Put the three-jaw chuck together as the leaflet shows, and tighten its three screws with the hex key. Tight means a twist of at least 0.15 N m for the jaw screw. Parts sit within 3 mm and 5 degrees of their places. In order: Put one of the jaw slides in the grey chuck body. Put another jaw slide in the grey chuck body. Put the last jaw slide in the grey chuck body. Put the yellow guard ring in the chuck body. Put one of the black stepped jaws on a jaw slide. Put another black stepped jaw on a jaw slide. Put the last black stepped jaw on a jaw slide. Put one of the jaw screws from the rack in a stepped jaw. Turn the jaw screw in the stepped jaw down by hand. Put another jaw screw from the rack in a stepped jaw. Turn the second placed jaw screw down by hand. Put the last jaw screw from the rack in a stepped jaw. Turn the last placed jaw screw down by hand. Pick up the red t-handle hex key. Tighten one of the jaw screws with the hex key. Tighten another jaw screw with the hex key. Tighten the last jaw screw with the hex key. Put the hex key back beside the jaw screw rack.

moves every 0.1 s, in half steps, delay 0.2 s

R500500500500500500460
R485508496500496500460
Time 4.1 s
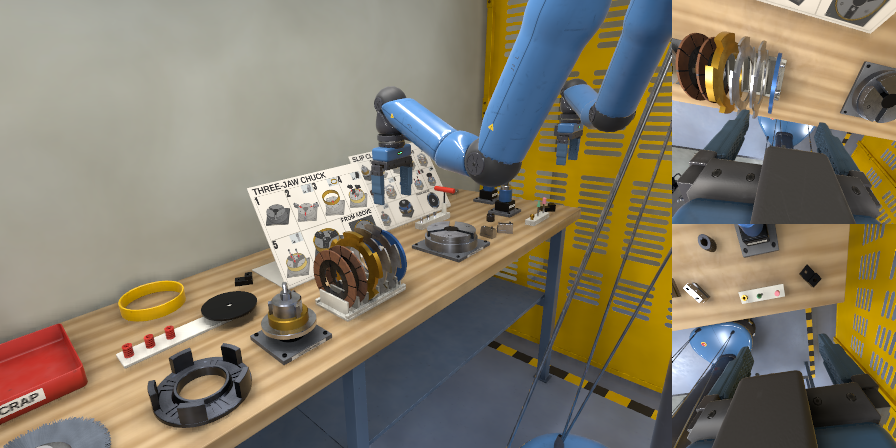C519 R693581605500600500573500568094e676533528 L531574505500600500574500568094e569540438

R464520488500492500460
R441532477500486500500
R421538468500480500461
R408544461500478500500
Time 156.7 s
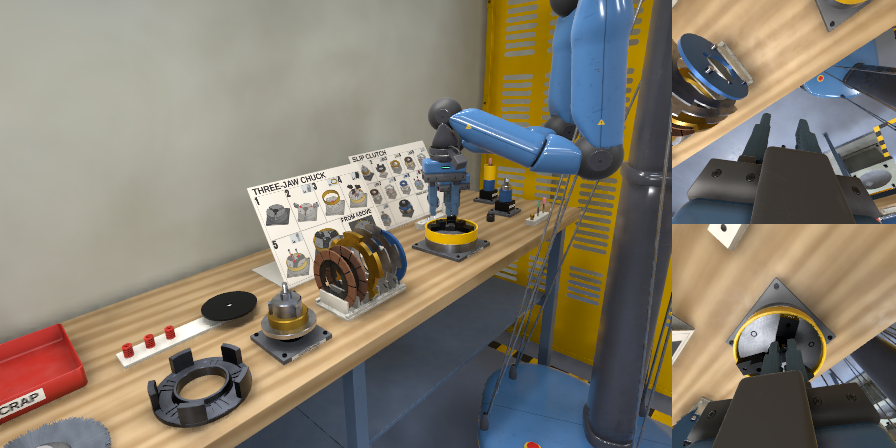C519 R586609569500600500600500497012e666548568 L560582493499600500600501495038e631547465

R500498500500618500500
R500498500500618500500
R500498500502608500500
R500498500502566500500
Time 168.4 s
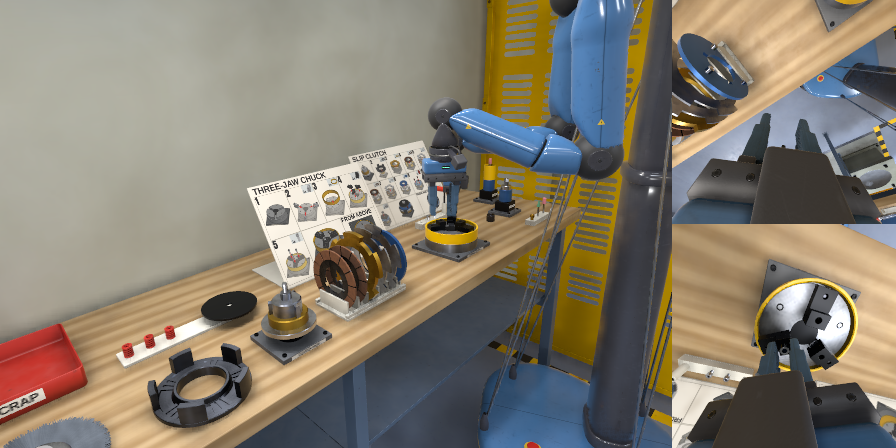C519 R586609569500600500473500404019e666548568 L560582493499600500600501495038e631547465

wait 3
R500500500
hold
hold
R500500500500508500481
R500500500500522500500
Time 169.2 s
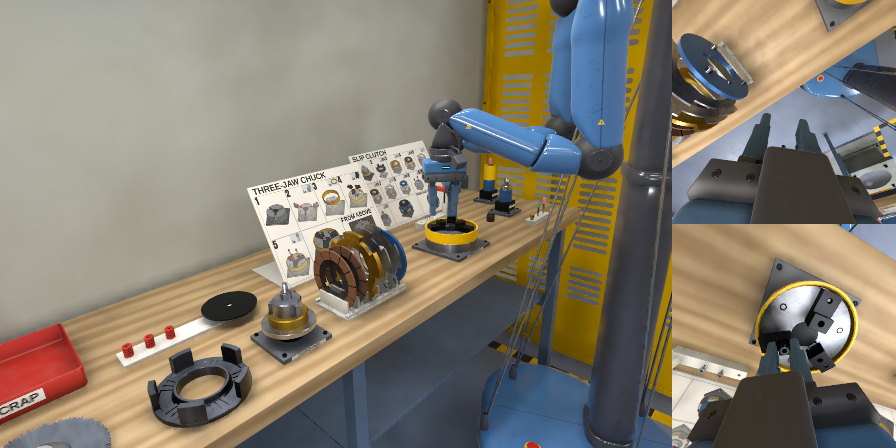C519 R586609569500600500474500403019e666548568 L560582493499600500600501495038e631547465

R500500500500548500500
R500500500500574500500
R500500498500596500500
R500498498500610500500
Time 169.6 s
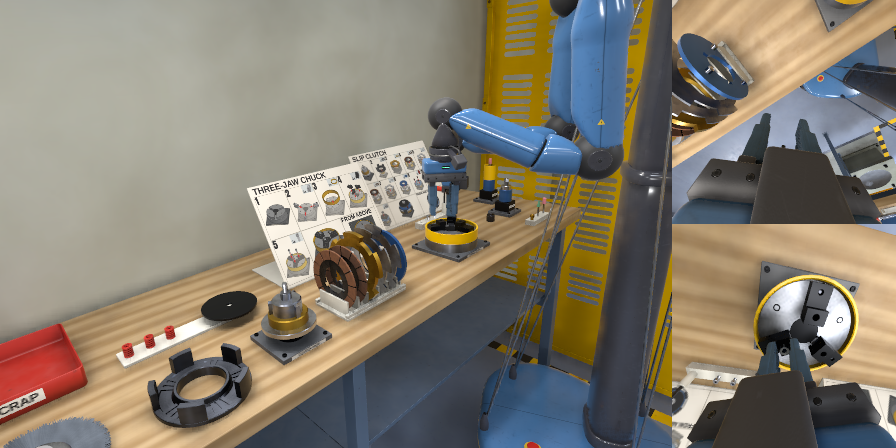C519 R586609569500600500442500419019e666548568 L560582493499600500600501495038e631547465

R500498500500616500500
R500498500500618500500
R500498500500616500500
R502498500500616500500
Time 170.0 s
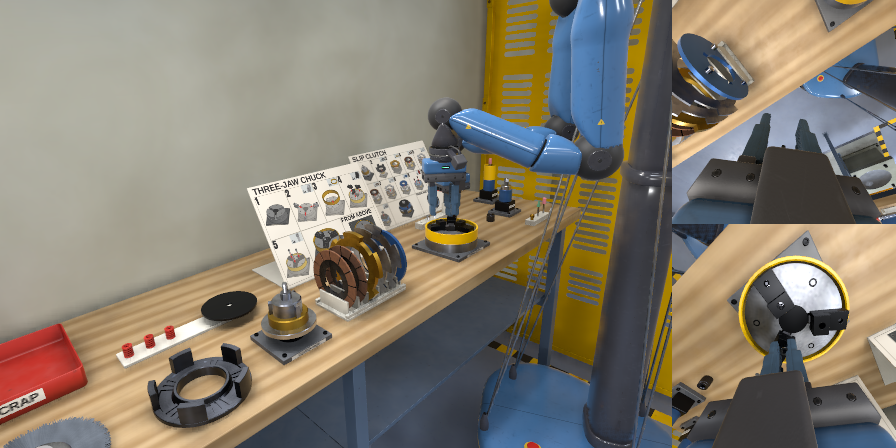C519 R586609569500600500402500481012e666548568 L560582493499600500600501495038e631547465

R502498500500618500500
R502500500500618500500
R502500500500616500500
R502500500500616500500
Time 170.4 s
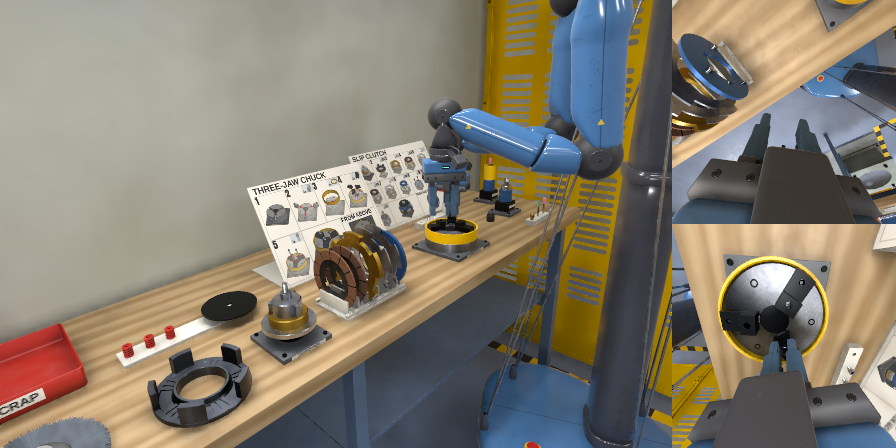C519 R586609569500600500424500565012e666548568 L560582493499600500600501495038e631547465

R502500500500616500500
R502500500500616500500
R502500500500618500500
R502500500500618500500
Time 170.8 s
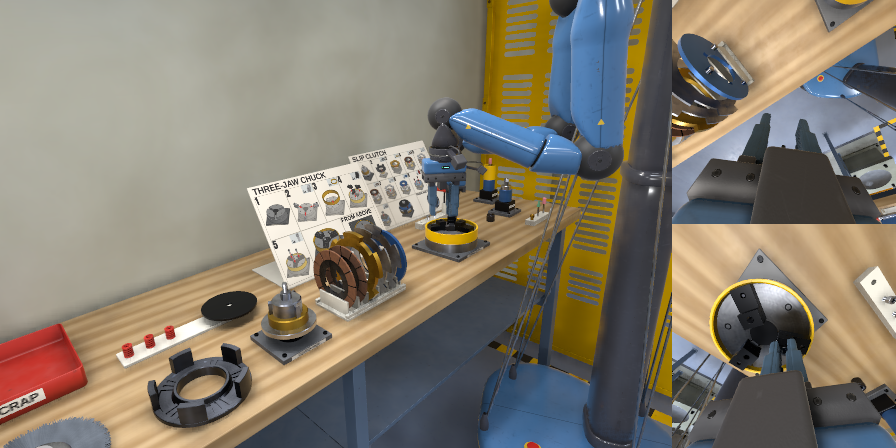C519 R586609569499600500503500600012e666548568 L560582493499600500600501495038e631547465

R502500500500616498500
R502498500500616498500
R502498500500618500500
R502498498500618500500
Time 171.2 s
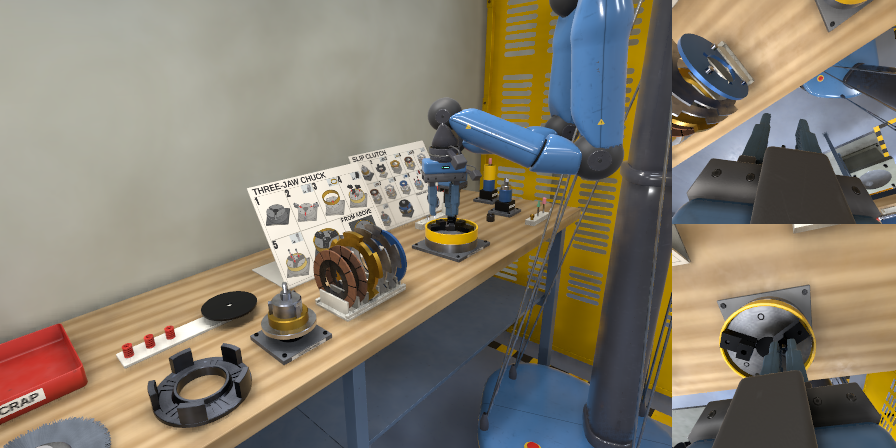C519 R586609569500600500580500560012e666548568 L560582493499600500600501495038e631547465

R500498498500616500500
R500498500500616500500
R500498500498616500500
R500498498500618500500
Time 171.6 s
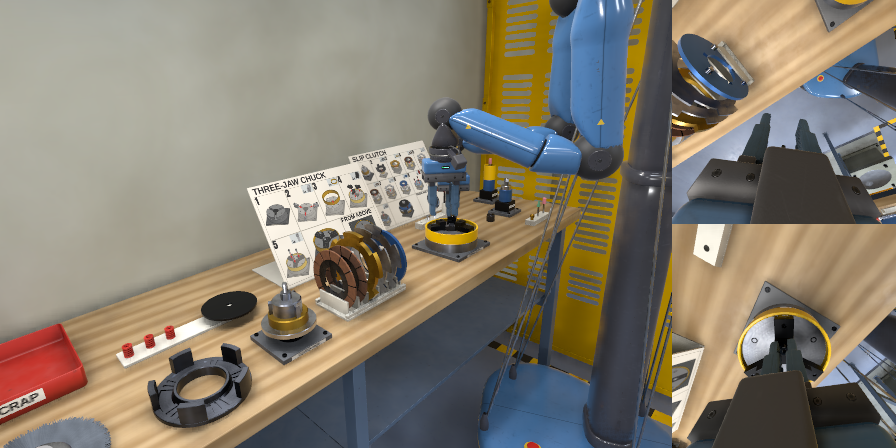C519 R586609569500600501597500475012e666548568 L560582493499600500600501495038e631547465

R502498498500618500500
R502498500500608500500
R500498500500566500500
R500498500500522500500
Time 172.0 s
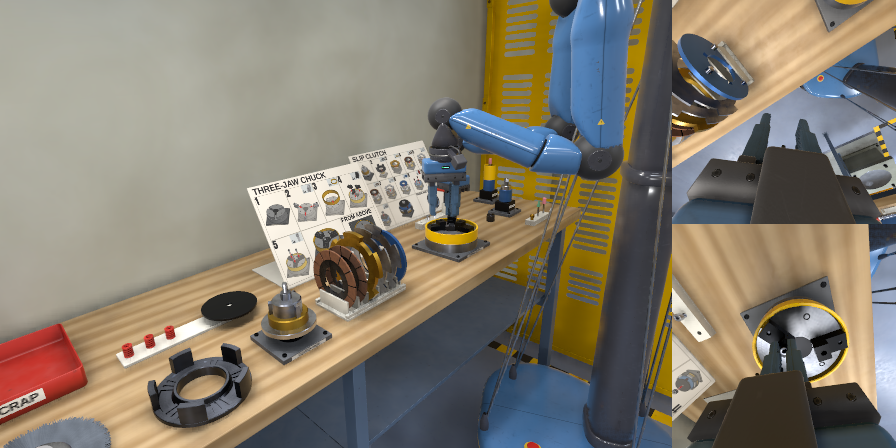C519 R586610569500600500541500409012e666548568 L560582493499600500600501495038e631547465

R500498500500504500500
hold
R500498500500500500517
hold
hold
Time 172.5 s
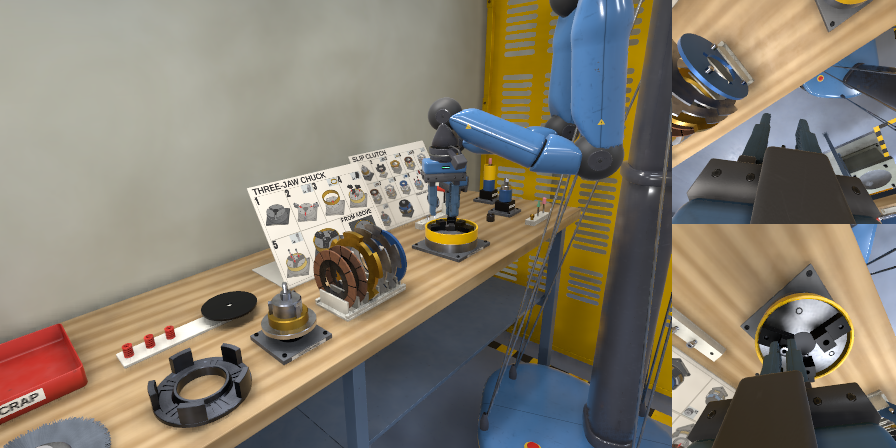C519 R586610569500600500522500403012e666548568 L560582493499600500600501495038e631547465

hold
hold
hold
hold
hold
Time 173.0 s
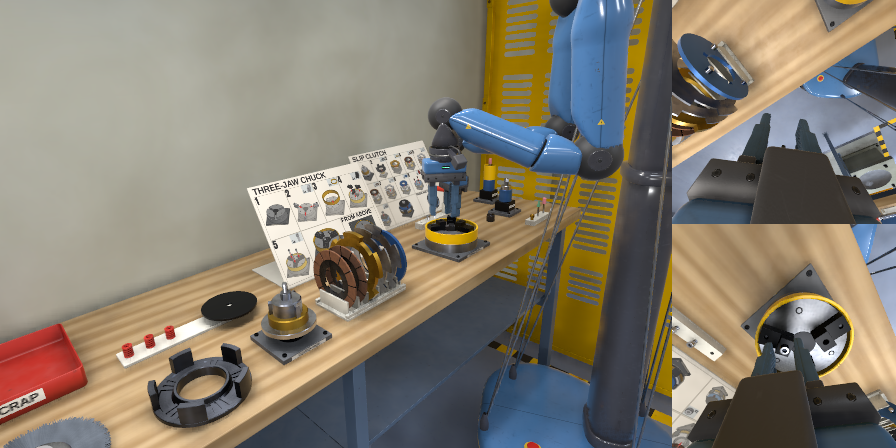C519 R586609569500600500522500403029e666548568 L560582493499600500600501495038e631547465

R499482506500494500500
R496468517500482500500
R491478541500452500500
R487494568500422500500
R484502581500410500500
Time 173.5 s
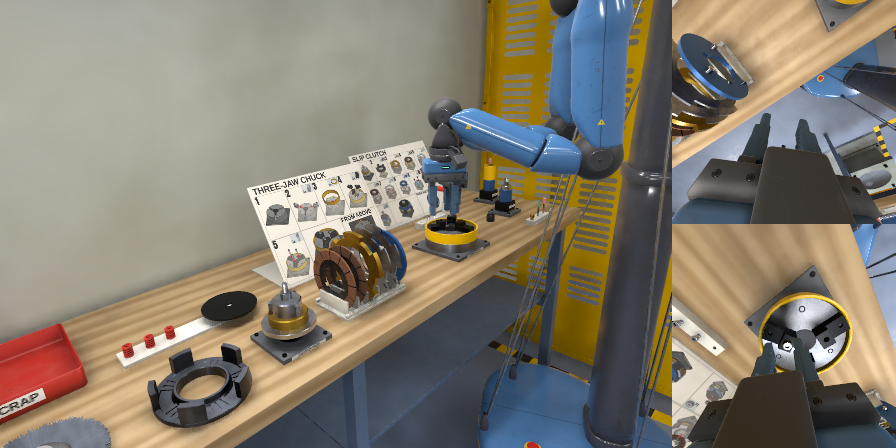C519 R586606571500600500529500404029e666548568 L560582493499600500600501495038e631547465

R487506584500408500500
R485504587502408500500
R481502585502406500500
R479502583502404500500
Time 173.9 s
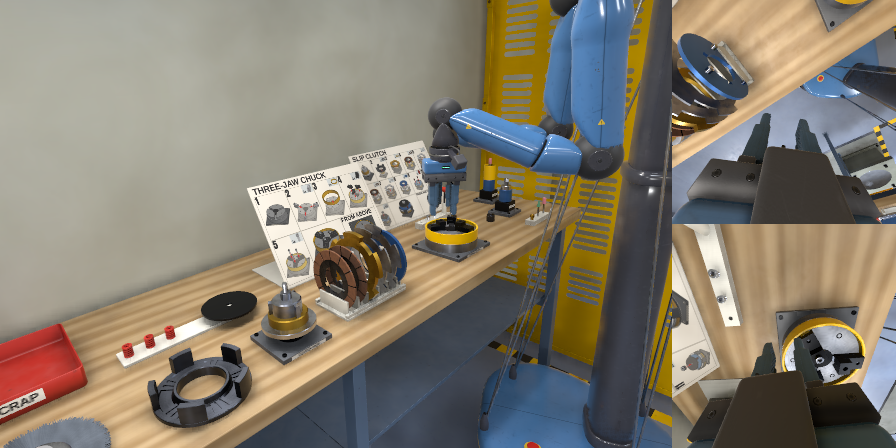C519 R583606588500600499580500441029e660548569 L560582493499600500600501495038e631547465

R482504583500402500500
R486508578500402500500
R488522560502406500500
R491536537502418500500
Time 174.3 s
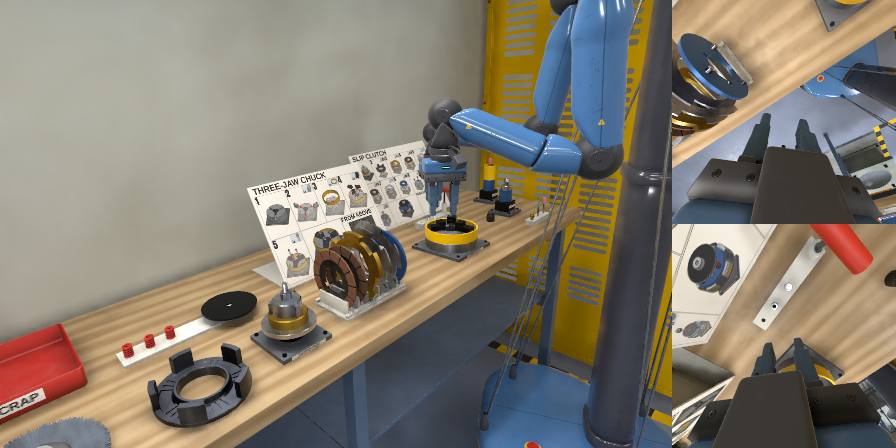C519 R579607606500600499600500509029e651547574 L560582492499600501600501495038e631547465

R496542517502446500500
R500538502502474502500
R502524498500490502500
hold
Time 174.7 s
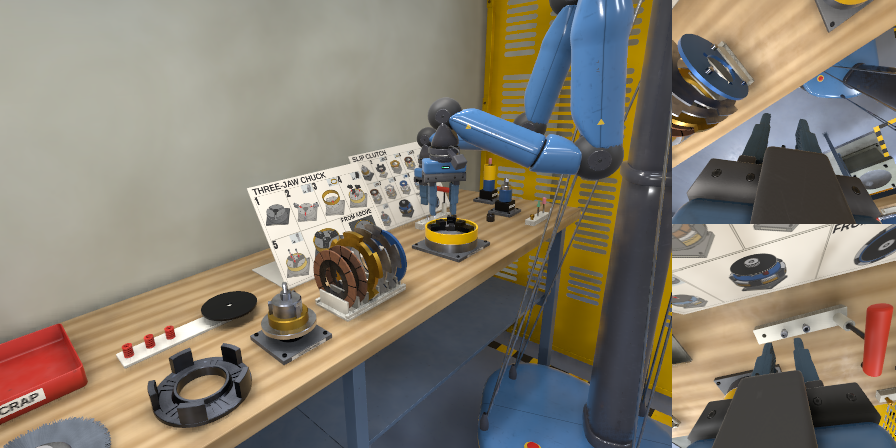C519 R577615616500600500576500564029e646545578 L560582493499600500600501495038e631547465

hold
hold
hold
R500514498
R500530498
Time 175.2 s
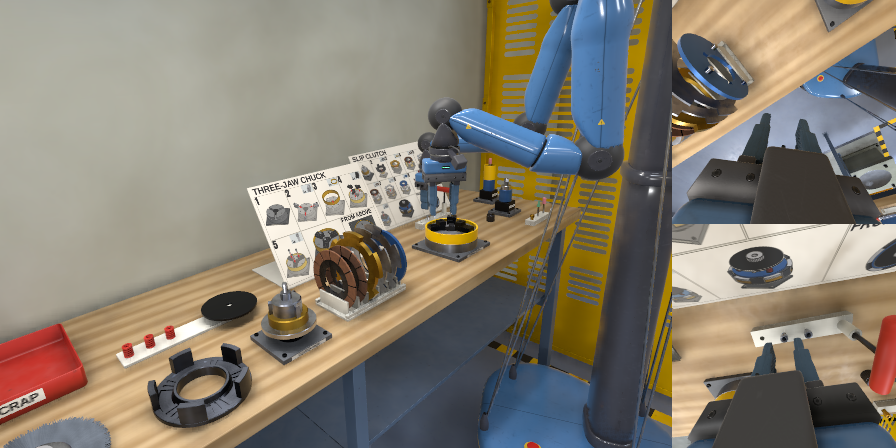C519 R577617616500600500575500566029e646545578 L560582493499600500600501495038e631547465

R498532500
R498526502
R500520502
R502516500
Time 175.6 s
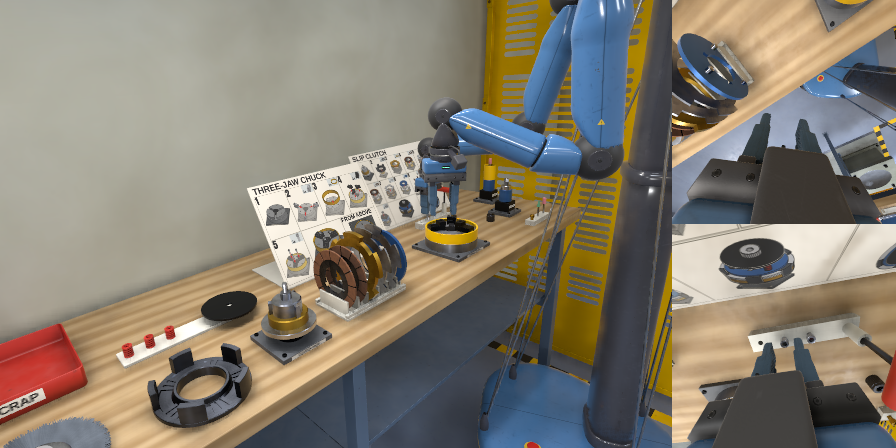C519 R577622615500600500575500566029e645545578 L560582493499600500600501495038e631547465

hold
R500502500
hold
hold
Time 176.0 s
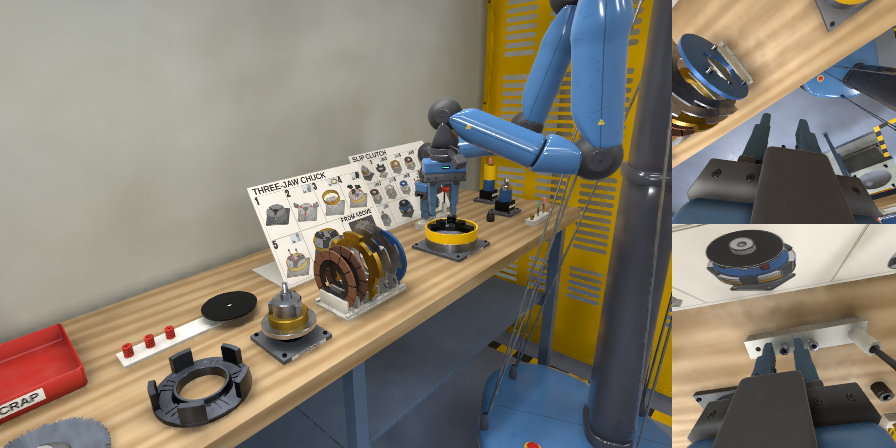C519 R577626616500600500575500566029e644545579 L560582493499600500600501495038e631547465

R500498500500500500472
hold
hold
hold
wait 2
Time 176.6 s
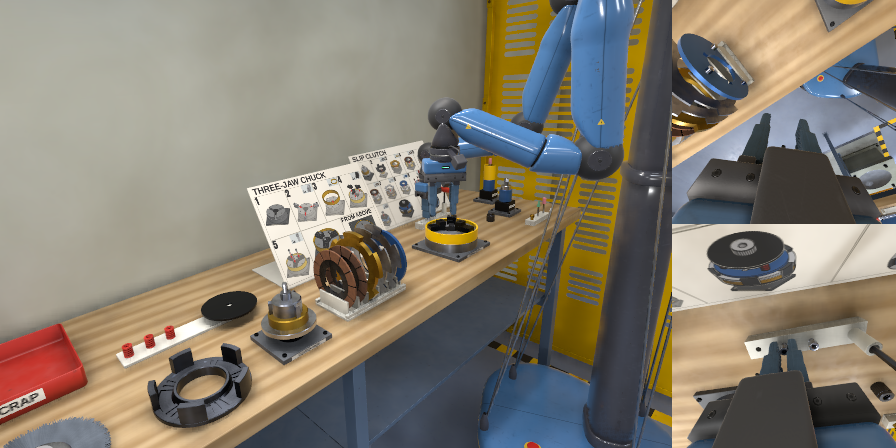C519 R577626616500600500575500566012e644545579 L560582493499600500600501495038e631547465

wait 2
R500482500
R500466498500496500500
R500458488500476500500
R499456478500452500500
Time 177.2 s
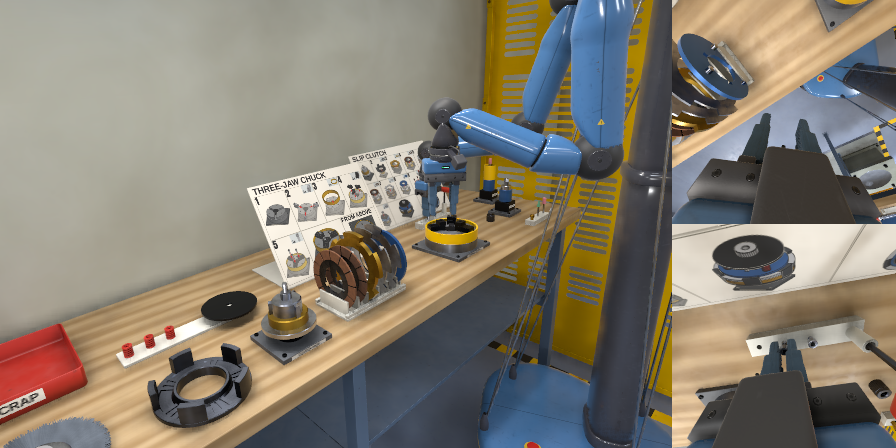C519 R577623616499600500575500567012e645545578 L560582493499600500600501495038e631547465

R500460466500426500500
R501466458500406498500
R500468456500398498500
R500470454500396500500
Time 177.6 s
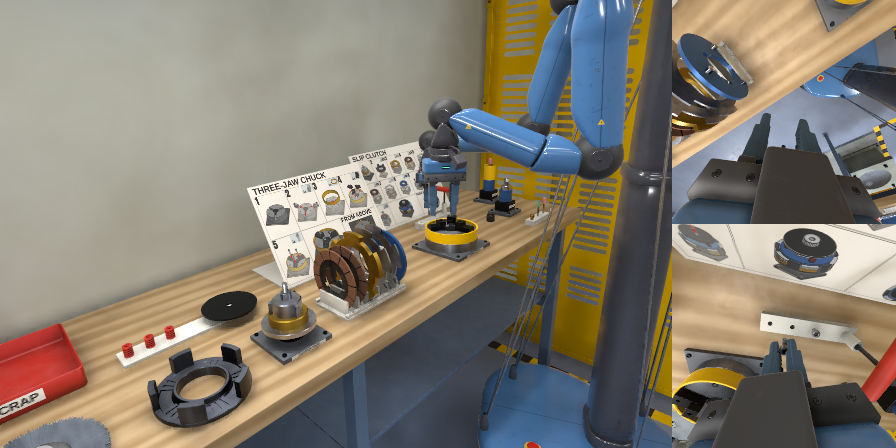C519 R576614610499600500539500592012e648546576 L560582493499600500600501495038e631547465

R500472450500396500500
R501476447500396500500
R501480447500396500500
R501484445498394500500
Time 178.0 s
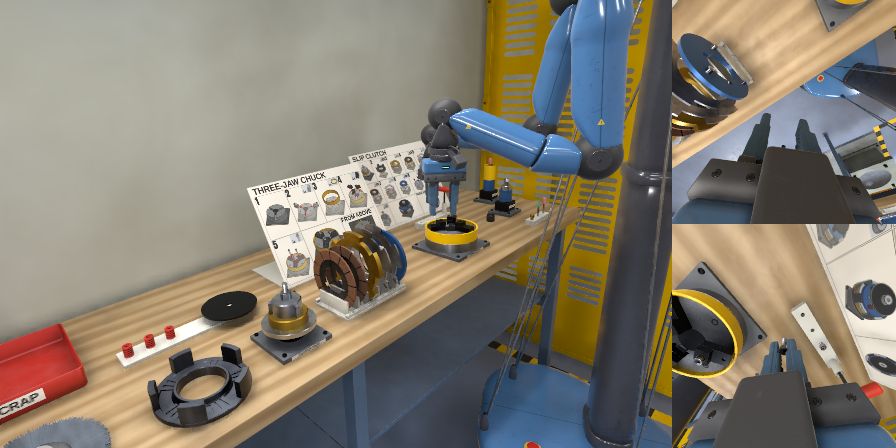C519 R577607599500600500460500592012e652547572 L560582493499600500600501495038e631547465

R501484445498394498500
R499484446500396500500
R497486444500396500500
R497488444500396500500
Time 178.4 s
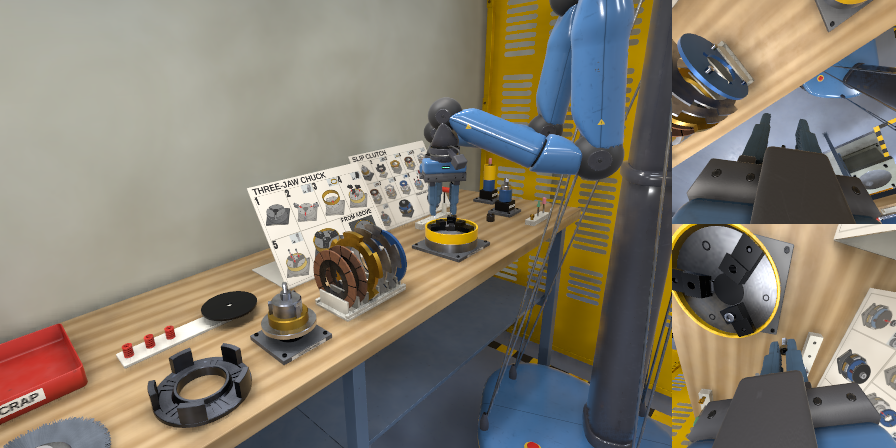C519 R577603587500600500406500535012e654547570 L560582493499600500600501495038e631547465

R495486446498396500500
R497486446498396500500
R497486444500396500500
R499488446500398500500
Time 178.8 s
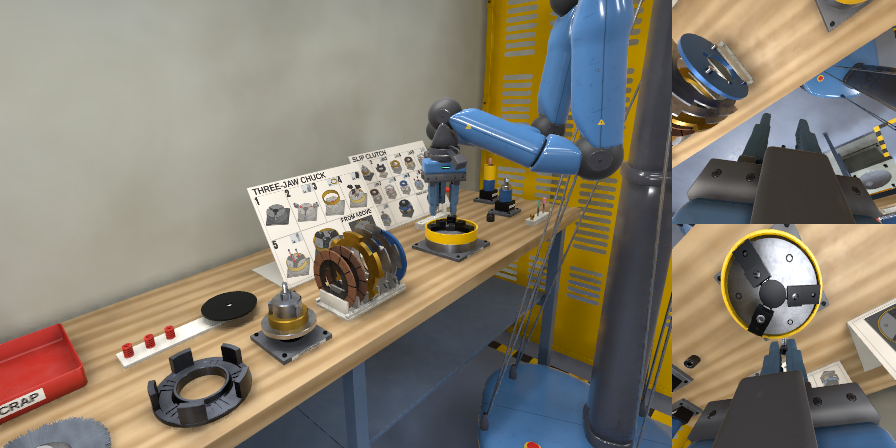C519 R576600575500600500410500456012e655547569 L560582493499600500600501495038e631547465

R500492450500408500500
R499498458498420500500
R498508472498442500500
R498518484500466500500
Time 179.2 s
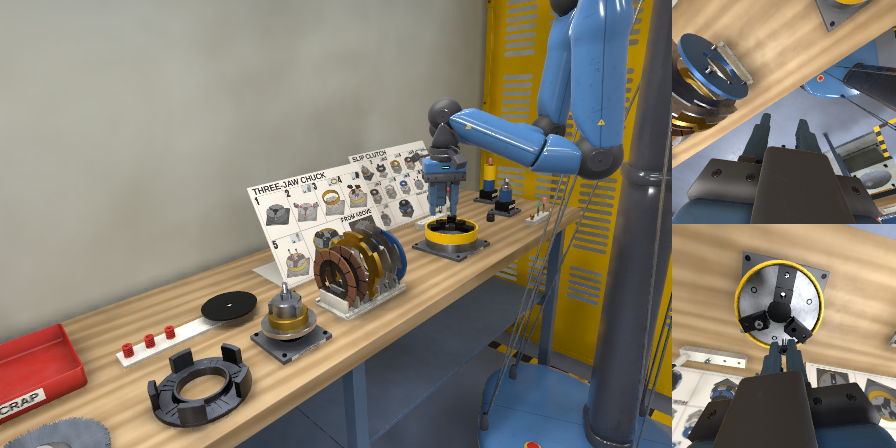C519 R576598563500600501463501407012e655547567 L560582493499600500600501495038e631547465

R499514492500486500500
R500502498500496500500
hold
hold
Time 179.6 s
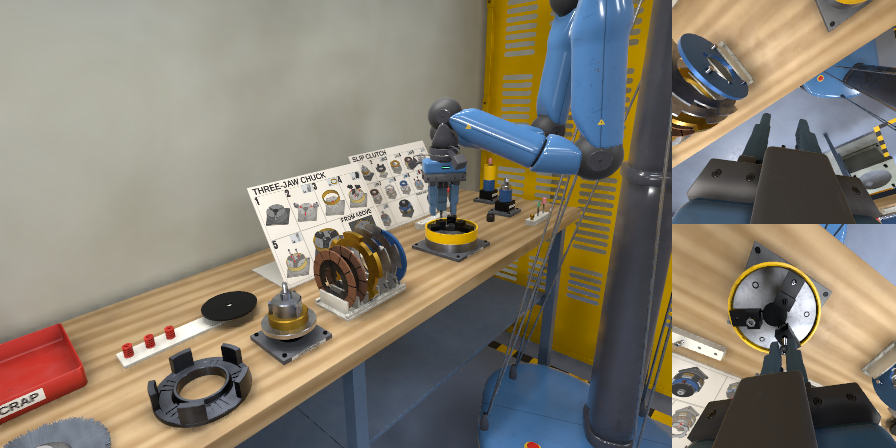C519 R575601560500600500485500401012e655547567 L560582493499600500600501495038e631547465

hold
R500502502
R500508502
R500510502
R502510500
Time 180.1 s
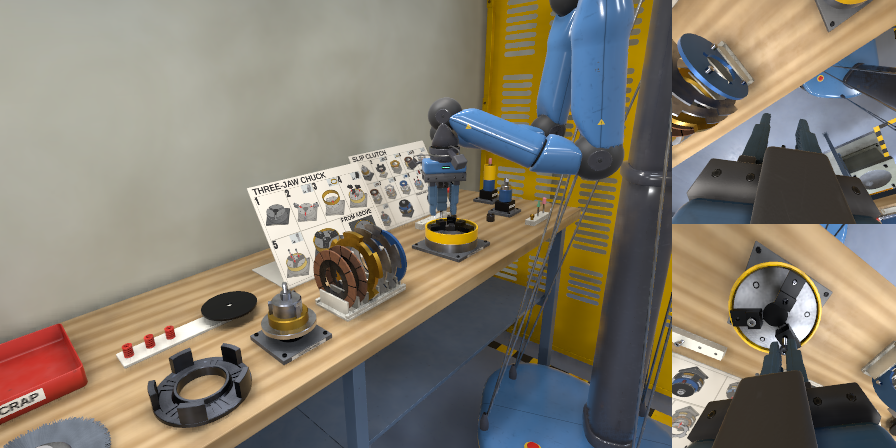C519 R575601560500600500485500401012e655547567 L560582493499600500600501495038e631547465

R500510498
R500508498
R500500500
hold
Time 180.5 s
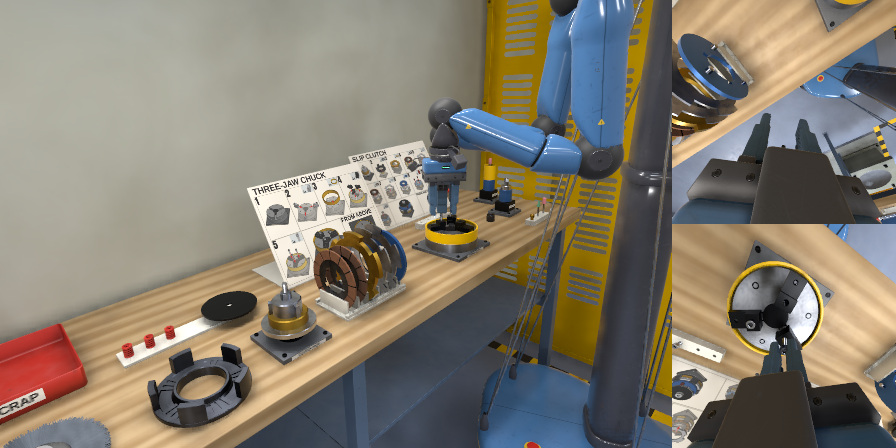C519 R575603560500600501485501401012e655547567 L560582493499600500600501495038e631547465

R500500500
hold
hold
hold
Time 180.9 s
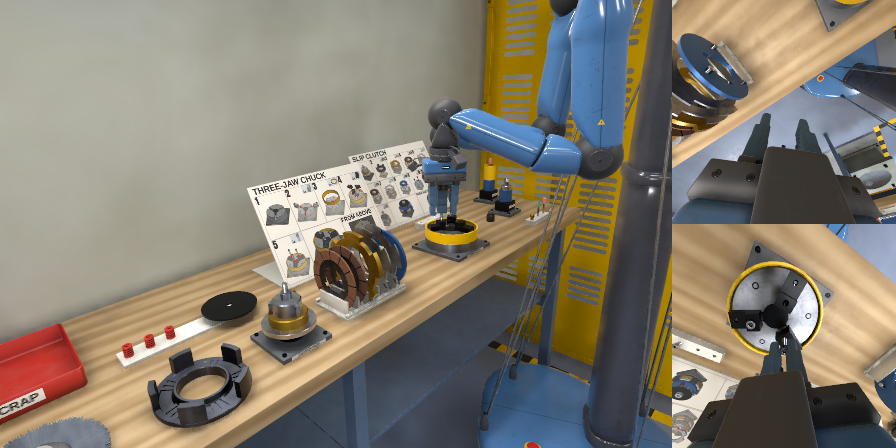C519 R575603560500600500485500401012e655547567 L560582493499600500600501495038e631547465

R500498498
R500494498
hold
R498494500
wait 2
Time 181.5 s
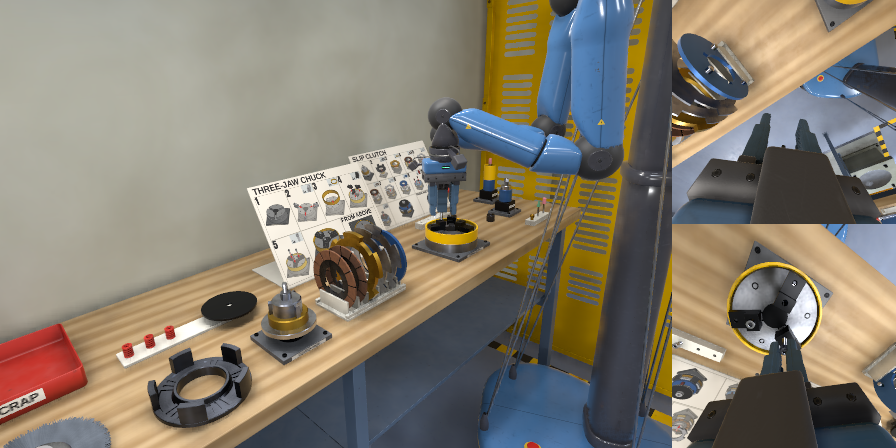C519 R575602560500600500485500401012e655547567 L560582493499600500600501495038e631547465

hold
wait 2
R500502500
R498504500
R498508500
